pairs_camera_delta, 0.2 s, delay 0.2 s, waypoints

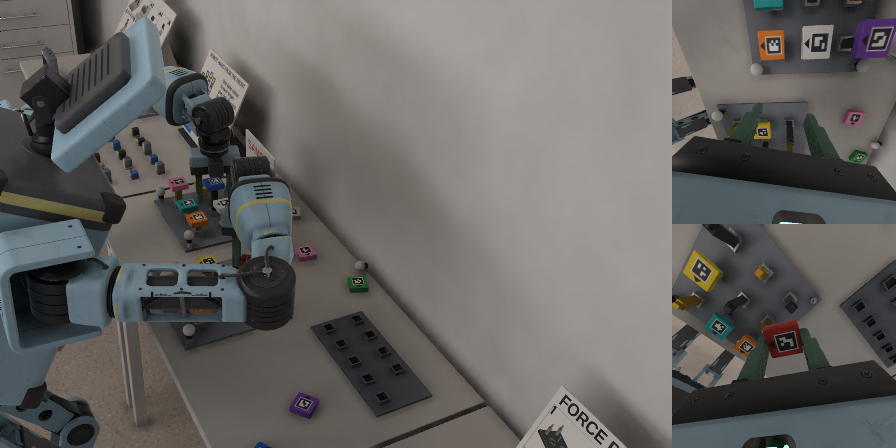R -179 77 1616, -6 84 55, 100 9 -2, 44. L -282 -64 1805, -6 84 54, 97 -7 22, 58. Base. Camera 1114, 6 -83 -55

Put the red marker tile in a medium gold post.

R: position x=-6 y=-29 z=+39 rotation rx=+1.2 ry=-14.1 rz=-9.5 grip=-6 | L: position x=+0 y=+0 z=+0 rotation rx=-0.4 ry=+0.2 rz=+0.2 | base forward=+1 left=+1 turn_left=+0.0
